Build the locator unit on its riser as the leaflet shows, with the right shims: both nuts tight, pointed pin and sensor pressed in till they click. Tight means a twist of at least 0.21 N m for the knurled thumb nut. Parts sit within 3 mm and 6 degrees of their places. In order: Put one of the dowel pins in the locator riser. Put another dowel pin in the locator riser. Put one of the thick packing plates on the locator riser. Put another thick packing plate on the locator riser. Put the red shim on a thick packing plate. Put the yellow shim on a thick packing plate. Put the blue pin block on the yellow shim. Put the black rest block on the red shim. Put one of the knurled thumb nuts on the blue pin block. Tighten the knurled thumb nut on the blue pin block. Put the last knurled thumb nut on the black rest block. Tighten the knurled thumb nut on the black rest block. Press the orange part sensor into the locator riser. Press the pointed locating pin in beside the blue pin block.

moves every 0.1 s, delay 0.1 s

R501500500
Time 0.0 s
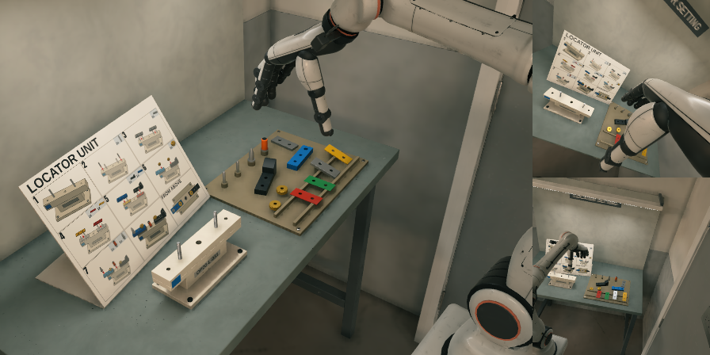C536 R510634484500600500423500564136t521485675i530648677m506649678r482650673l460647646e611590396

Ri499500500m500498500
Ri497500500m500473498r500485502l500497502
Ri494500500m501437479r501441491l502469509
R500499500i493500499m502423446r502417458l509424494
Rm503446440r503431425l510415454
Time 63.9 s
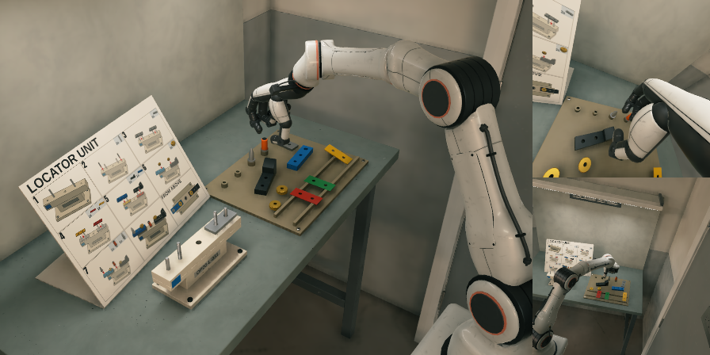C536 R499694560492599494441500581025t523534654i523599656m509562606r486557593l470555585e576606452

R509503521501519500500
R508504522501518500500
R507504523501519500500
R508505522501519500500
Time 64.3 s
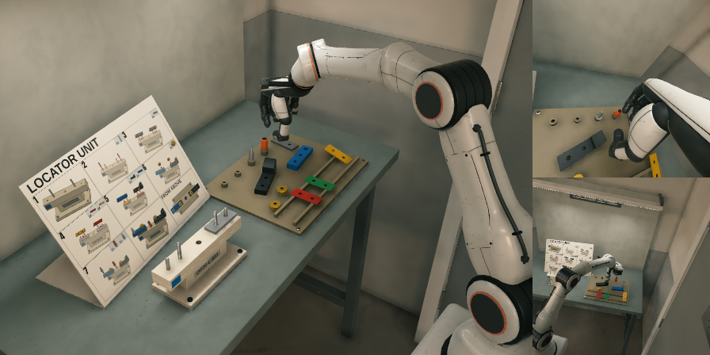C536 R502696570489599496466500594025t523534654i523599656m509562606r486557593l470555585e574608455

R509505521501519500500
R509506521501519500500
R508507520501519499500
R507507520501519499500
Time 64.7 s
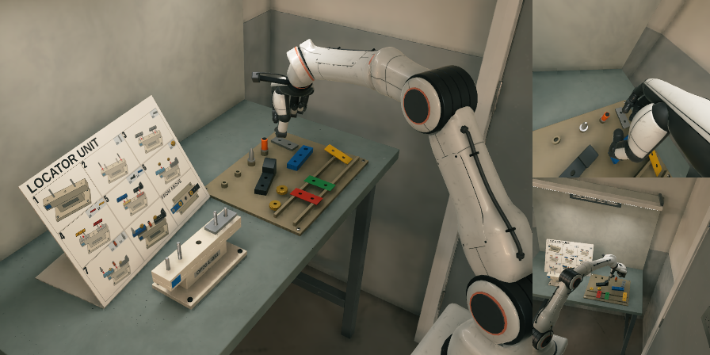C536 R506699580487599499494500600025t523534654i523599656m509562606r486557593l470555585e570613460

R506507520501518500500
R507509520501518500500
R507511518501519500500
R506513517502519499500
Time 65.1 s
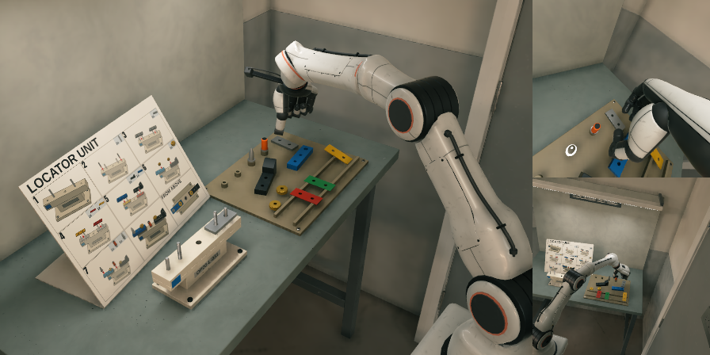C536 R509702589487599502522501597025t523534654i523599656m509562606r486557593l470555585e566622466

R505515516502519499500
R504518512501517500500
R503518508501514500500
R501511504
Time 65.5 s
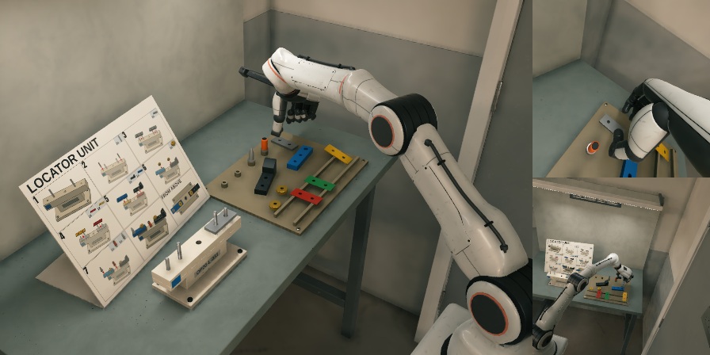C536 R511709596487599507548500588025t523534654i523599656m509562606r486557593l470555585e561634473

R500503501501502499500
hold
R500499498500500500500
hold
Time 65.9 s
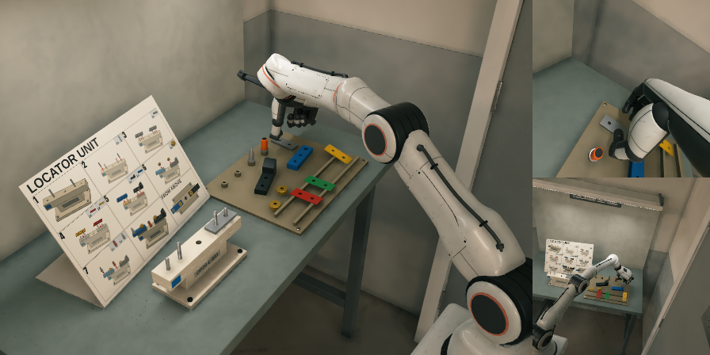C536 R512713598488599508554499584025t523534654i523599656m509562606r486557593l470555585e559638474

R500500499
R501507500
R501515500
R501518500
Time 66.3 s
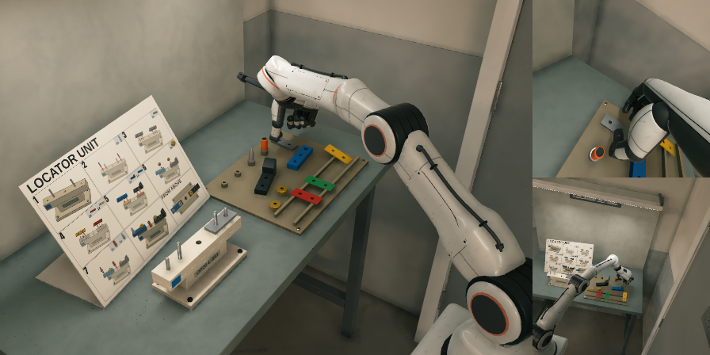C536 R512716598488599508554499584025t523534654i523599656m509562606r486557593l470555585e559639475

R501515499
R501513499
R501512499
R500508499
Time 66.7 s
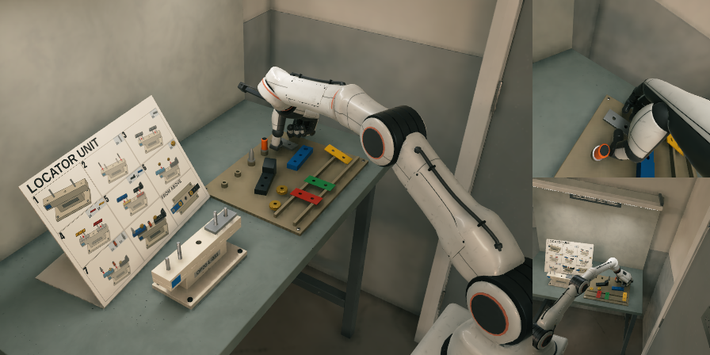C536 R512722598488599508554500584025t523534654i523599656m509562606r486557593l470555585e558641475

R500504499
hold
R501500499
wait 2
Rt501506500i501495500
hold
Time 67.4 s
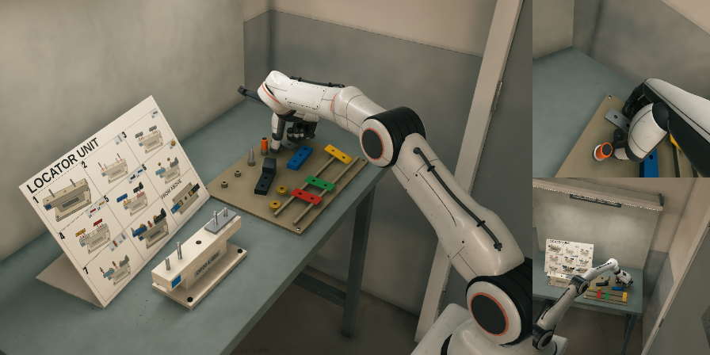C536 R512724598488599508554499584025t523534654i524599656m509562606r486557593l470555585e558641475

hold
Ri500495500
hold
Rt500501500i500495500
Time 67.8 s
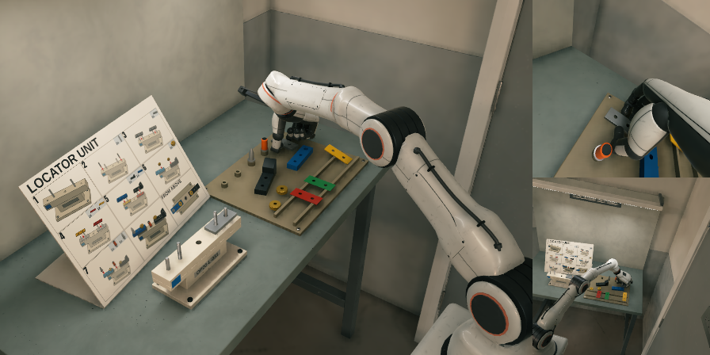C536 R512724598488599508554499584016t524540654i524593656m509562606r486557593l470555585e558641475

R500498499t500502500i500495500
R500496499t500503500i500501500
R500493499t500502499i500497498
R500490499t501508497i502490496m500500496r500501497l500501497
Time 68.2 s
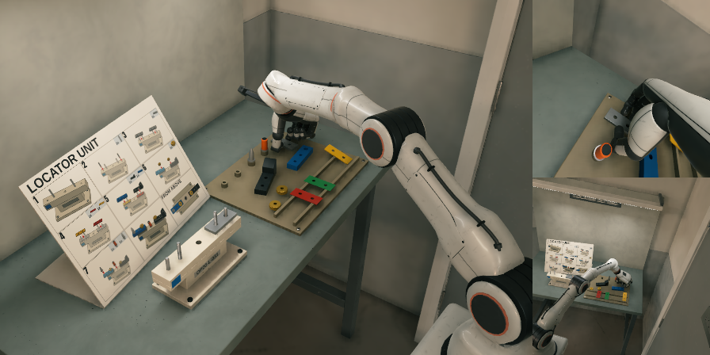C536 R512723598488599508554499584013t524542654i525591656m509562605r486557593l470555585e558641475

R501489499t501510496i502488495r500500496l501500496
R501489499t501511496i502489496m500500495r500500496l501500496
R501489499t501509498i501492498m500500495r500500496l501501496
R500489499t499494504i499504505m500500505r500500504l500500504
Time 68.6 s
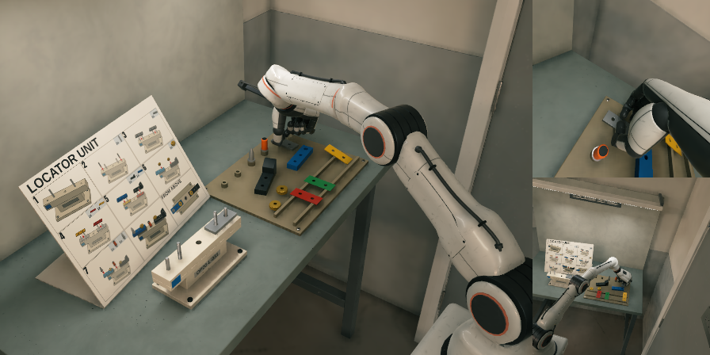C536 R512719598488599508554499584000t526554650i527578652m509561599r486557589l470556580e559640475

R500491499t499497505i499502505
Rt499500504i500500504
Rt499505501i500496501
Rt500506500i501495500
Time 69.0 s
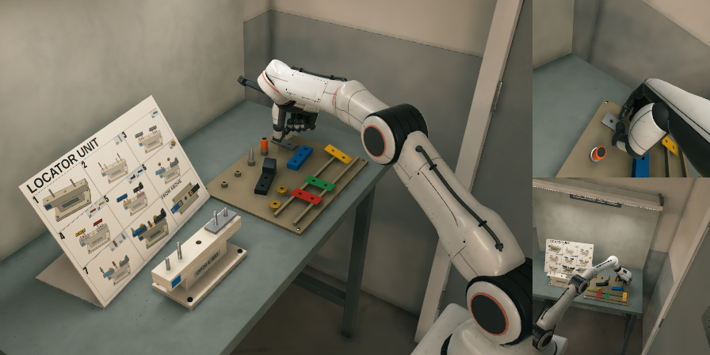C536 R512717598488599508554499584000t525552655i526580657m509561605r486557594l470556585e559639475

Rt500505500i500495500
Rt500504500
Rt500504500
R500498499t501507496i502492495m500501498r500500498l500500498
Rt502513492i503485491m500500495r500500496l501500496
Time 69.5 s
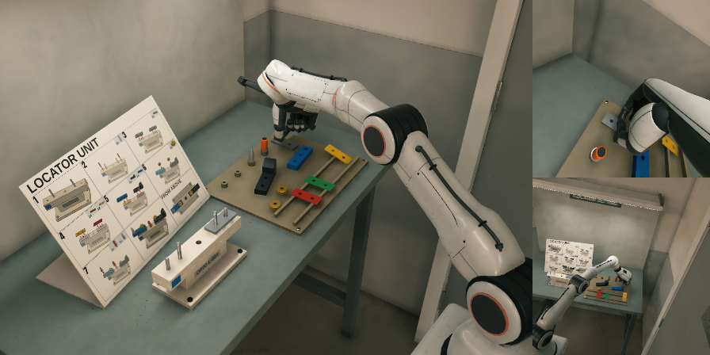C536 R512717598488599508554499584000t524558655i526576658m509561605r486557594l470556585e559639475

Rt503518489i504481488r500500496
Rm500500495r500500496l501501496
Rm500500495r500500496l501501496
Rt503516492i504484490m500500497l500500498
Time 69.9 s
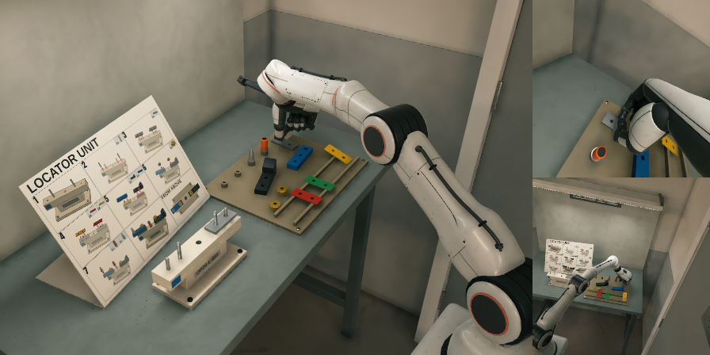C536 R511716598488599508554499584000t524559653i527573656m509562600r486557589l470556580e559639475

R500501500498499496500t502507495i502493494m500499500r500501500l501500500
R499503500496499493500t500489500i499512499m500499504r500500503l500500502
R499503499496500495500t500479500i498519499m500498505l500499502
R500501498t499476503i496524502m500499505r500500503l500499502
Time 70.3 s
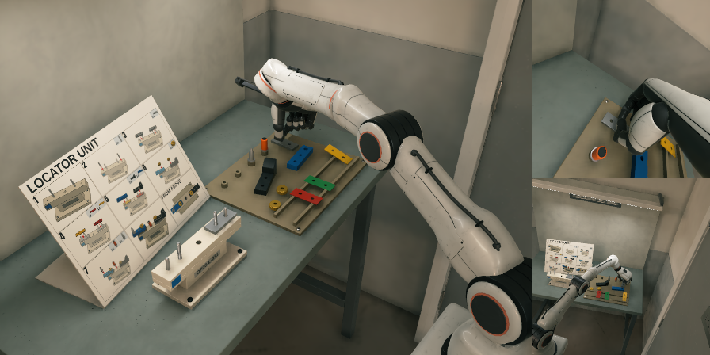C536 R512717598493600505553499585000t524558652i527575655m509561599r486557588l470557579e557645477

R502504499m500500503r500500503l500500502
R501511499m500502503r500500503l500500503
R501513499t500498500i500502500r500500503
R501510499l501500502
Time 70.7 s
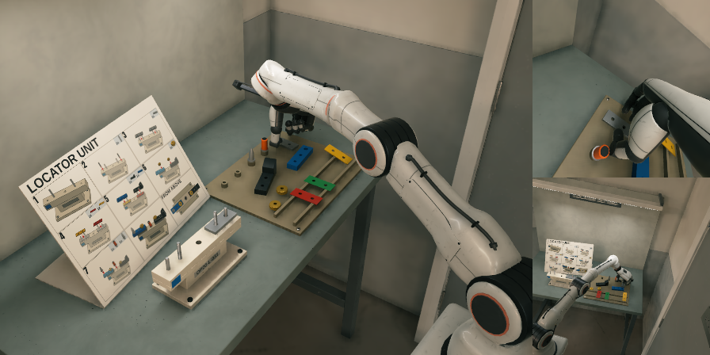C536 R512720598495600503553500585024t523534655i523599657m509560604r486557592l469556582e556649478

R501506499
R501506499
hold
hold
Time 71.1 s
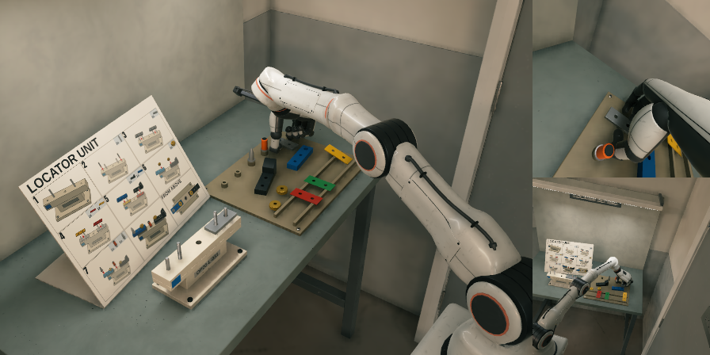C536 R512724598495600504553500585025t524534655i524599656m509562605r486557594l470556584e556649478

Rt500504500i500498500
Rt501506500i501496500
hold
Ri500496501
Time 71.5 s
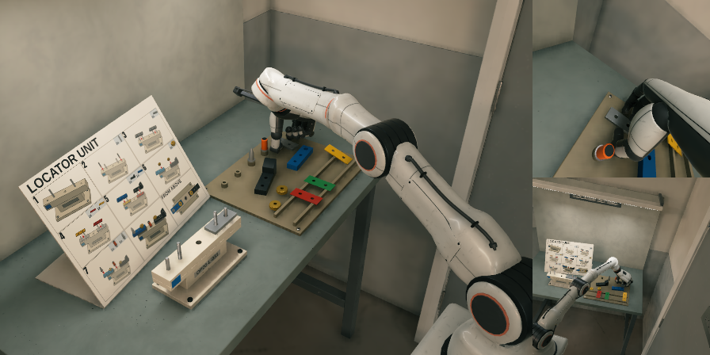C536 R512724598495600504553499585019t524539654i525596656m509562605r486557594l470556584e556649478

Rt500502500i500496501
Ri500496501
Rt500502500i500496501
Rt500503500i500496500
Rt500500499i500499500
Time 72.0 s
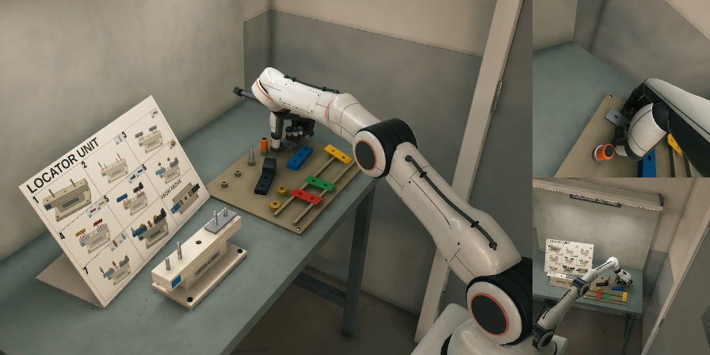C536 R512724598495600504553499585014t524541655i524591656m509562605r486557594l470556584e556649478

Rt500504498i501495498m500500497r500501497l500500498
Rt501508497i502492497m500499495r500500496l500500496
Rt501509497i502491497r500500496l501501496
R500501498t501511497i501490497m500500495r500500496l501501496
Rm500500495r499500496l501501497
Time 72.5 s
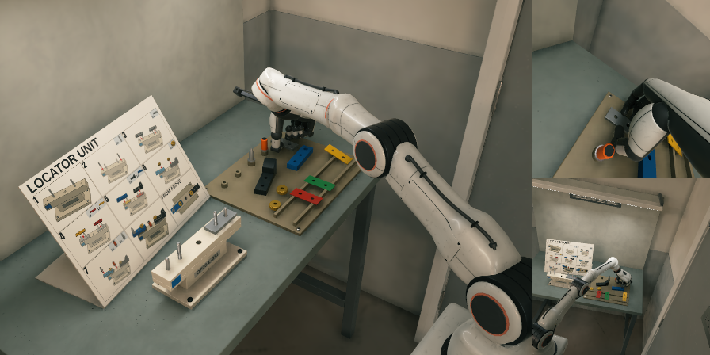C536 R512724598495600504553500585012t524542654i525590655m509561601r486557590l470556581e556649478

Rt502513496i502488496r499500496l500501497
R500503498t502516494i503485494m500500496r500501496l500501497
R500504498i503485493m500500496r500501496l500501497
Rt502517493i502484493m500500496r500501496l500501497
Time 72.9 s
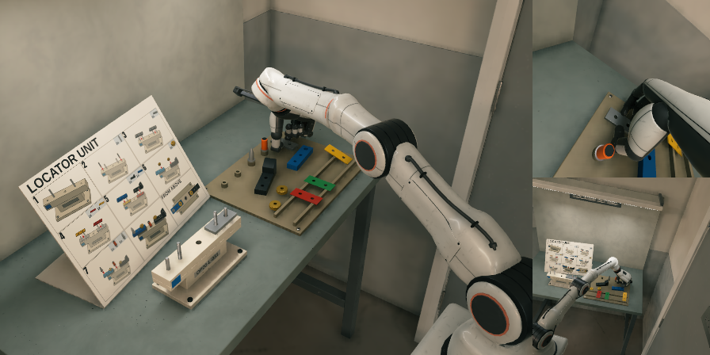C536 R512724598495600504553500585012t524542654i525589656m509561595r486557585l470558576e556649478

Rm500501497l500501497
Rm500502498r500502498
hold
Rm500502498r499502499
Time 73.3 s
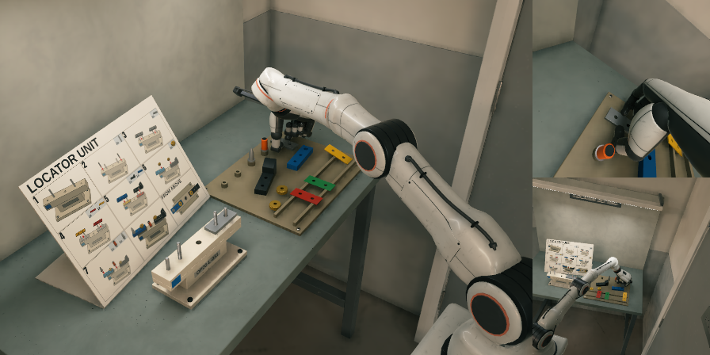C536 R512724598495600504553500585013t524542654i525589656m509563590r486559580l469559573e556649478

hold
Rr499502499
R501502498
R501498498
R501494498
R501491499
R500488499
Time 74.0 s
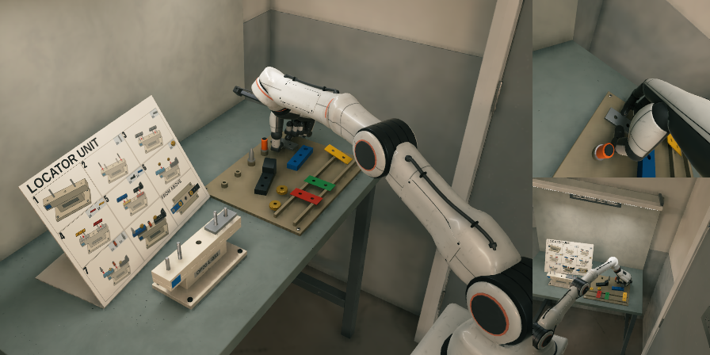C536 R512723598495600503553500585013t524542655i525589656m509564589r485561580l469559572e556649478

R500488499
R500487499
R500486499
R500490499
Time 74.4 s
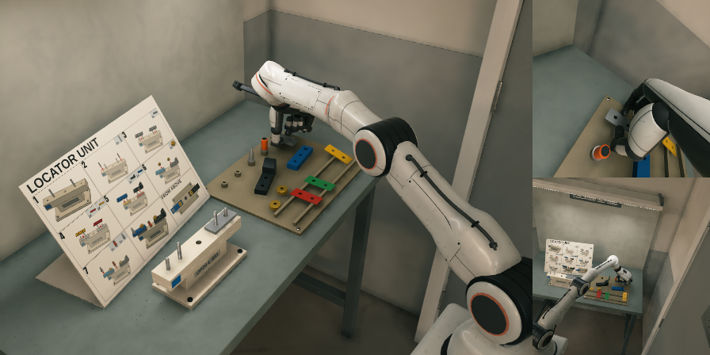C536 R512719598495600504553500585013t524542655i525589656m509564589r485561580l469559572e556648477

R501496499
hold
hold
R509494490
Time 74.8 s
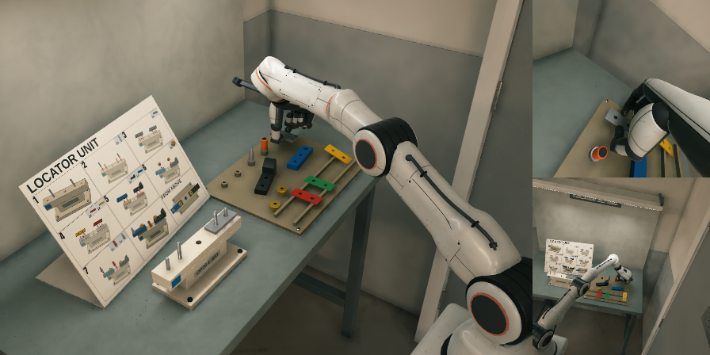C536 R512717598495600503553500585013t524542655i525589656m509564589r485561580l469559572e556648477

R517490481
R525487474500500499500
R529490470
R532493468498501498500
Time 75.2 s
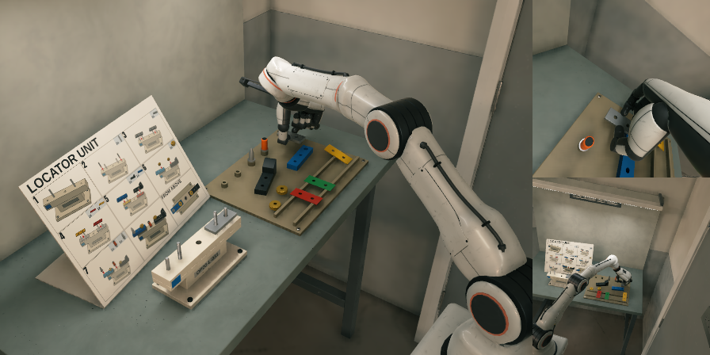C536 R518714592495600504553499585013t524542655i525589656m509564589r485561580l469559572e561632472

R533494466
R533496466498501498500
R533498465498501498500
R531501468498501498500t503518492
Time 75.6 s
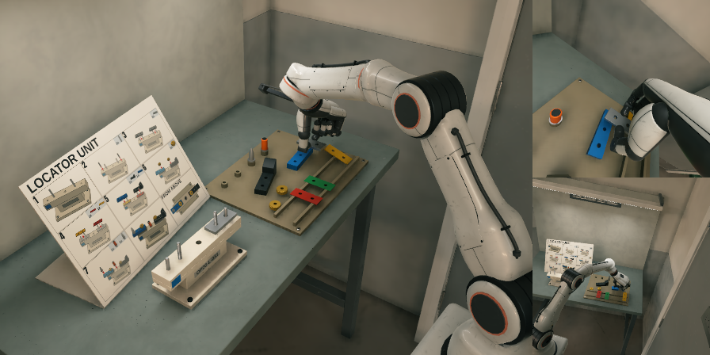C536 R534712576497600503554499584013t524542655i525589656m509564589r485561580l469559572e571611458

R528502471498501498500
R521505478498501498500
R515508485
R508507492
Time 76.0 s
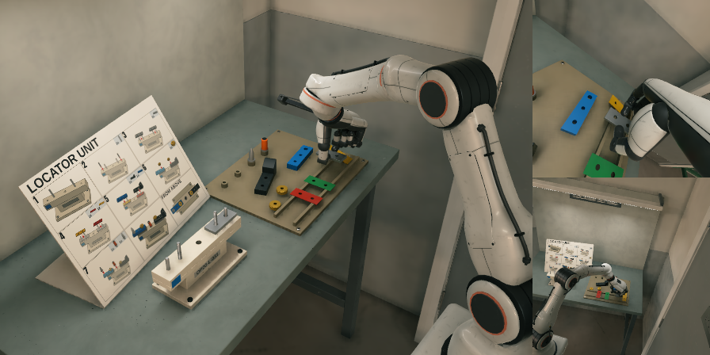C536 R544714565499600502555499584013t524542655i525589656m509564589r485561580l469559572e575606452

R504502496
hold
hold
R499503499
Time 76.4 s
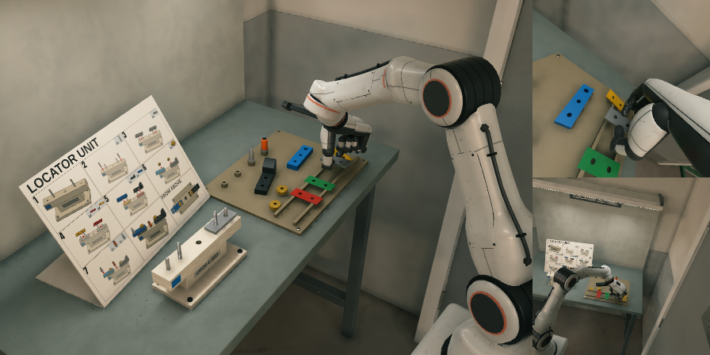C536 R546716563500600501555500583013t524542655i525589656m509564589r485561580l469559572e576605451

R499507499
R499509499
R500508499
R500506499
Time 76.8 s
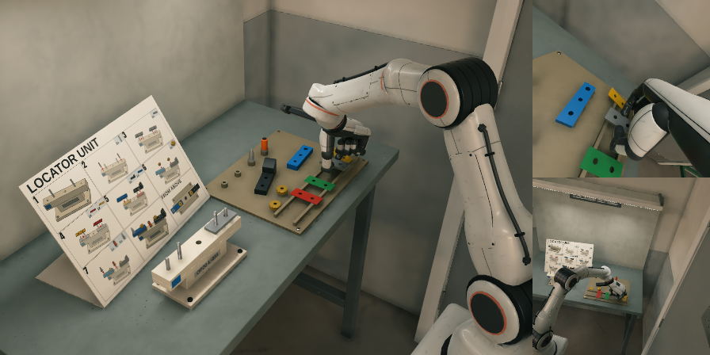C536 R545719563500600500555500584013t524542655i525589656m509564589r485561580l469559572e575606452

R500503499
hold
hold
hold
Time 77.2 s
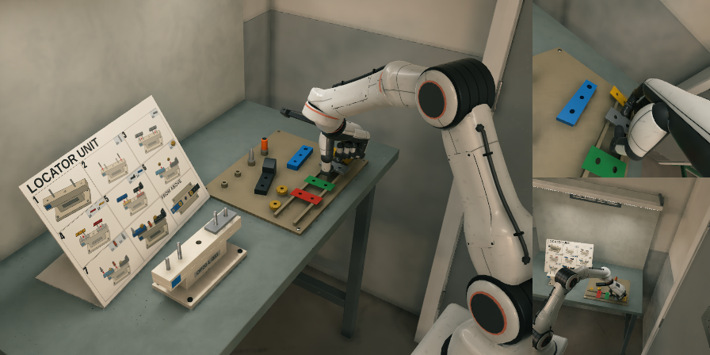C536 R545721563500600500555500583013t525542655i525589656m509564589r485561580l469559572e575607453

R501500499t501509496i501492497
Rt499500500i500499500
Rt500499500i500501500
R500499499t500498500i500502500
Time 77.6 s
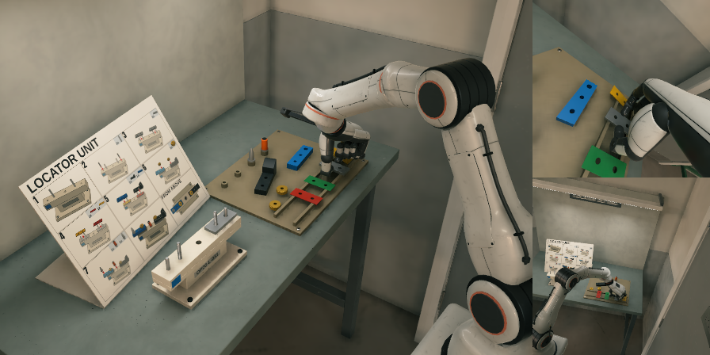C536 R545721563500600500555500583016t524540655i525591656m509564589r485561580l469559572e575607453

Rt500498500i500502500
Rt500497500i500503500
Rt499492501i499509500m500498506r500497504l501498503
Ri498510500m500497510r501496505l501496505
Rt499495500i499507500m500497511r500498510l500499506
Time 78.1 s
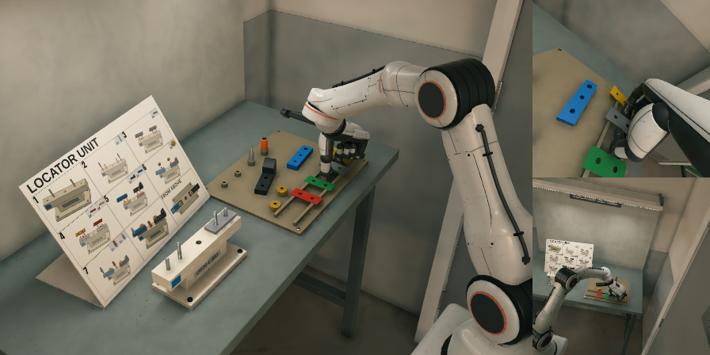C536 R545721563500600500555500583024t524535655i524597656m509563592r486559582l469558574e575607453

Rm500500509r500499507l500499504
Rm500501506r500500506
Rr500500503l501500502
Rm500500502r500500503l501500502
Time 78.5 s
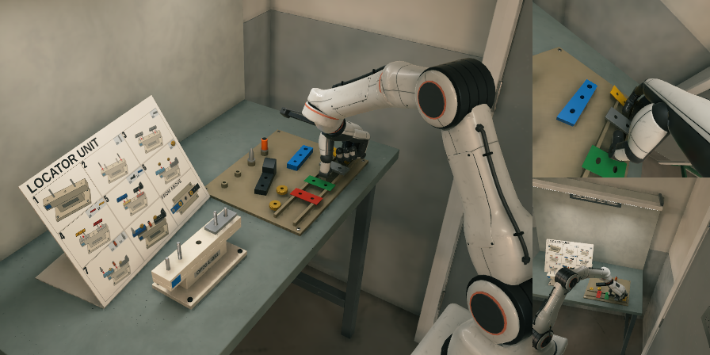C536 R545721563500600500555500583029t523532655i523602656m509562604r486557591l469556579e575607453

Rl501500502
R501497499l500500502
R501492499r500500501l500500503
R501483499
R500473500
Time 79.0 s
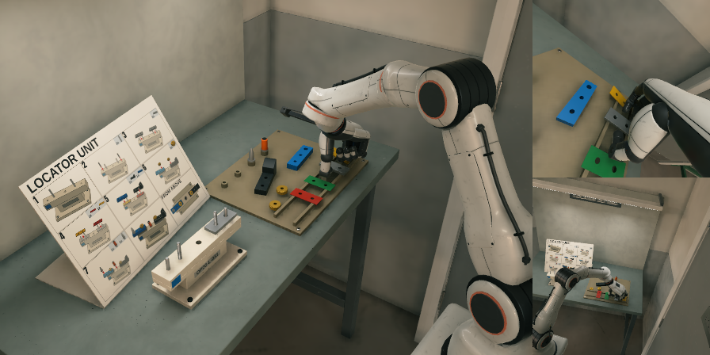C536 R545720563500600500555500583029t523532655i523602656m509561605r486557593l469556583e575606453

R500474500
R500485499
R501497499
hold
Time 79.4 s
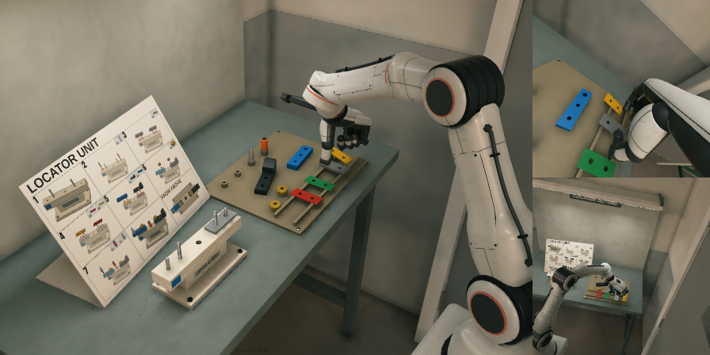C536 R545710563500600501555500583029t523532655i523602656m509561605r486557594l469556584e576604450

hold
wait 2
Rt500497504i500505507m499500506
Rt500485516i501520519m498505529
Rt503471521i504535520m498535559
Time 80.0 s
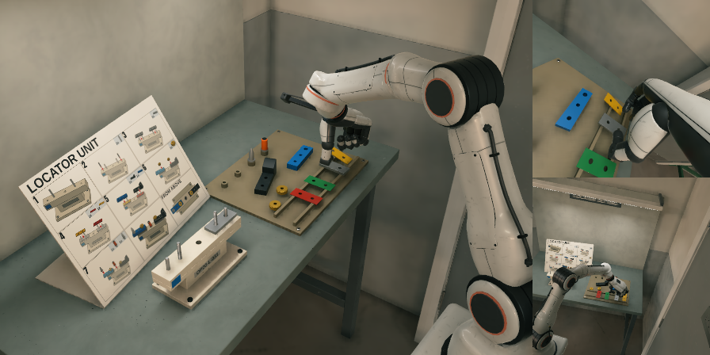C536 R545711563500600500555500583030t523531656i523603658m509561607r486557594l469556584e576604450

Rt502464515i505534512m500567561
Rt500470504i508523502m502578538
Rt496484499i507507500m502545512
Rt497493499i505504499m501524501
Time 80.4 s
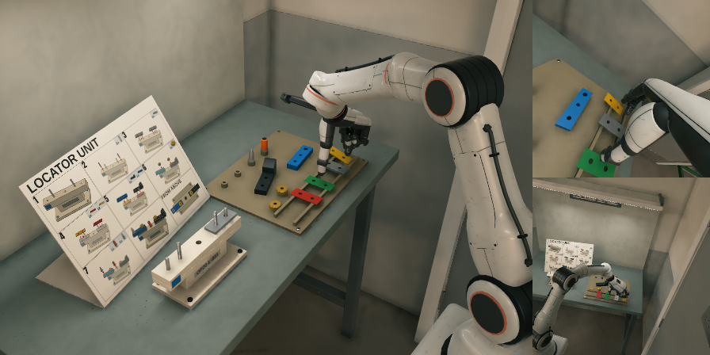C536 R545711563500600500555500583121t525492677i529645678m508625677r486557594l469556584e576604450

Rt498497499m500509500
hold
R500499499500499500500t500504501i500497501m500496500
R500498499500492500500t500510502i500490501m500489500
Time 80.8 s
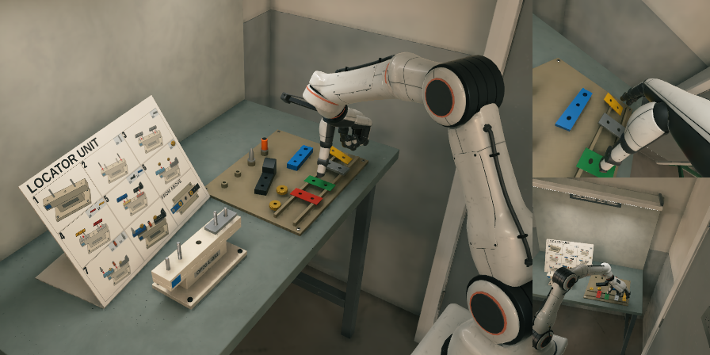C536 R545711563500600500555500584136t522484675i534649677m509649678r486557594l469556584e577604450

R500497499500485500500t500515502i500488501m500489500
R501496499500482500500i500490500m500489500
R501496498500482500500i500490500m500488500
R501496499501482501500t500501498i500490500m500488500
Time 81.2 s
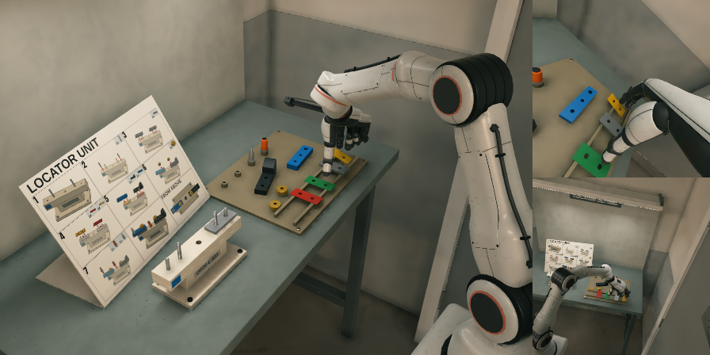C536 R545710563500600500539500592116t522499679i534635678m509636678r486557594l469556584e579602448

R500496499501482501500t500501498i500491500m500495500
R500496499501482501500t500507499i500498500m500496500
R500496500501482501500t500509500i500497500
R501496499500481501500i500497500m500494500r500500499l501500499
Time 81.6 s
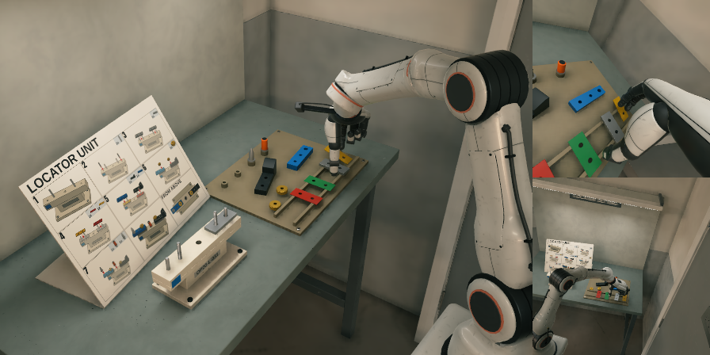C536 R545709563500600501508499600098t522506677i534625679m509625678r486557594l469556584e584599444

R501496499500481501500t500501500i500501500m500499500r500499500l501499501
R501496498500482501500t500503500i500500499m500498500r500500499l501500500
R501497499500483501500t499500500m500502500r500500501l500500501
R500497499500483501500t500505500i500498500m500498500r500500499l500500499
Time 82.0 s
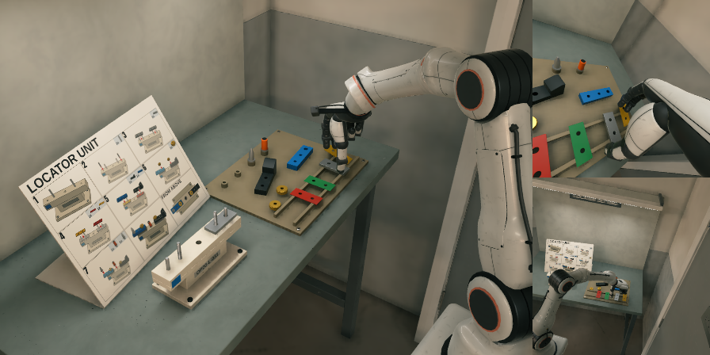C536 R545708563500600500483500599093t522509677i534624678m509622678r486557594l470555584e587598444

R500497499500483501500t500499500m500501500r500500501l500500501
R500499499500483501500t500499500m500501500r499500500
R501501499500483501500r500500501
R500502500500482501500i500501500r500500499
